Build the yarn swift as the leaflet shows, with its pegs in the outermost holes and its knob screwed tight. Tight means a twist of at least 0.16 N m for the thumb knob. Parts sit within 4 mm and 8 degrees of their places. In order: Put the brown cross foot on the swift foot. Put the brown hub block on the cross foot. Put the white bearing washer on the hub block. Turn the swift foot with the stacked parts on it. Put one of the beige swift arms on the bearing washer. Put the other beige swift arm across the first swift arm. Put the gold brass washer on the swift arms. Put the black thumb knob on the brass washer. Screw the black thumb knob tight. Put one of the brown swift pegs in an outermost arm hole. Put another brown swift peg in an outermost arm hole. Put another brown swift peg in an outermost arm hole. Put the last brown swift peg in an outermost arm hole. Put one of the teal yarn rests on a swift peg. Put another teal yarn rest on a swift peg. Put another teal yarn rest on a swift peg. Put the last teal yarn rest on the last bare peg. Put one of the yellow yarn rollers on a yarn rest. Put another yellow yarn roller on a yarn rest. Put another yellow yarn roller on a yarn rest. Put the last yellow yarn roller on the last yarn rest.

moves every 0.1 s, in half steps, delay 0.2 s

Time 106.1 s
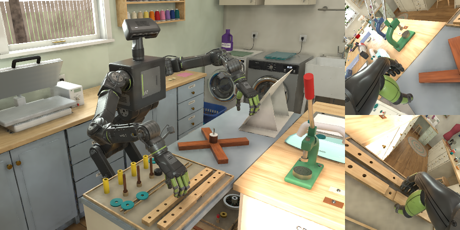C521 R501653469500600500579500439039t515520624i521574625m504574625r488575622l472577609e424624529 L585626587500600500443500582065t515493625i521414625m504414626r488413622l473411609e565579684

R501498504
R500502502
R500506502
R500506500
R500506500
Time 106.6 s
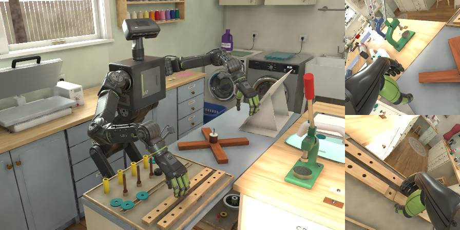C521 R501653468500600500579500439039t515520624i521574625m504574625r488575622l472577609e425624529 L585626587500600500443500582065t515493625i521414625m504414626r488413622l473411609e565579684

R500506502
R498506502
R498506502
R498506502
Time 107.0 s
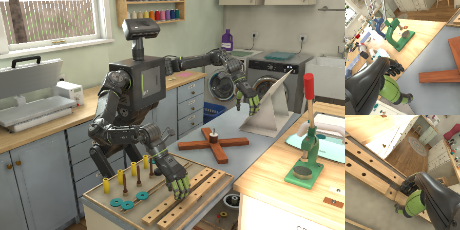C521 R501655468500600501579500439039t515520624i521574625m504574625r488575622l472577609e425624529 L585626586500600500443500582065t515493625i521414625m504414626r488413622l473411609e565579684

R499506504
R501506504
R500508502m500501501
R500508502
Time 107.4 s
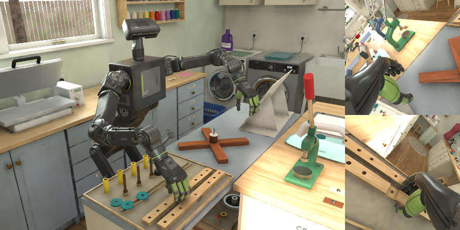C521 R501657468500600500579500439039t515520624i521574625m504574625r488575622l472577609e425625529 L585626587500600500443500582065t515493625i521414625m504414626r488413622l473411609e565579684

R500498502
hold
Rm500503501
R499498504
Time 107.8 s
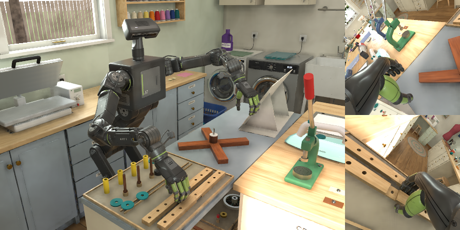C521 R501657468500600500579500439038t515520624i521574625m504573625r488575622l472577609e425625529 L585626587500600500443500582065t515493625i521414625m504414626r488413622l473411609e565579684

Rm500504501
hold
hold
R497500505
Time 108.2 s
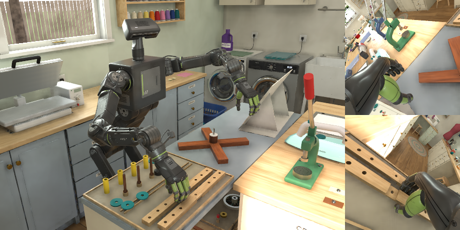C521 R501657468500600500579500439039t515520624i521574625m504574625r488575622l472577609e425625529 L585626587500600500443500582065t515493625i521414625m504414626r488413622l473411609e565579684

R495500507
R495502507
R497504505
R497504505
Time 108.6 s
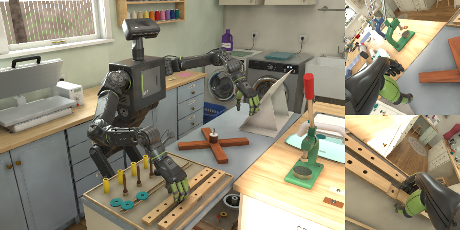C521 R500658468500600500579500439040t515520624i521574625m504575626r488575622l472577609e424626530 L585626587500600500443500582065t515493625i521414625m504414626r488413622l473411609e565579684

R497504505m499501500
R497504505
R495506505m499500500
Rm500499500
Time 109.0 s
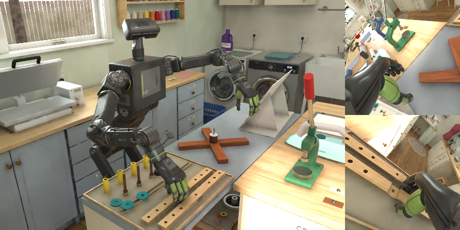C521 R500658469501600500579499439040t515520624i521575625m504576626r488575622l472577609e423626530 L585626587500600500443500582065t515493625i521414625m504414626r488413622l473411609e565579684

Ri499499500m500498500
hold
Rm500497500
Rt500504500i500494500m500494500r500495500l500496500
Ri501499500
Rt500504500m500495500r500495500l500496500
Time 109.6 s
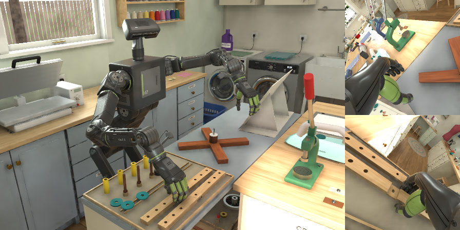C521 R500658469501600500579499439040t515520624i520574626m504576625r488575622l472577609e422626530 L585626587500600500443500582065t515493625i521414625m504414626r488413622l473411609e565579684

Rt500503500m500495500r500495500l501495500
Rt500503500m500494500r500495500
Rt500503500m500499500r500494500l500495500
Rt500509498i500494499m500498499r500498499
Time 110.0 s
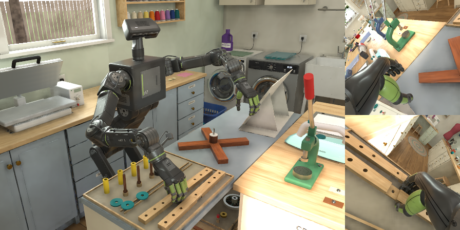C521 R499659469500600500579500439032t515524624i521573625m504569626r488569622l472572609e422626530 L585626586500600500443500582065t515493625i521414625m504414626r488413622l473411609e565579684

Rt502526492i499485497m501494497r500496499
Rt504540483i499478494m501489496r500495498
Rt504540481i499480493m501487495r501493498
Rt504540481i499478493m500486495l500498500
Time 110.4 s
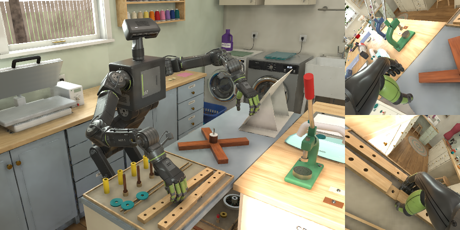C521 R499659469500600500579500439029t515525624i521570625m504568625r487567622l472567610e422626530 L585626587500600500443500582065t515493625i521414625m504414626r488413622l473411609e565579684

Rm500485495
hold
Ri500477492
hold
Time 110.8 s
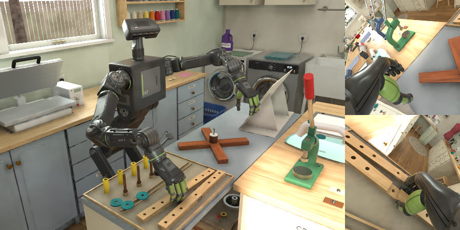C521 R499659469500600500579500439025t516528624i520569625m503568625r488566622l472565610e422626530 L585626587500600500443500582065t515493625i521414625m504414626r488413622l473411609e565579684

hold
R500490502
R501482504
R501470504
R501460504
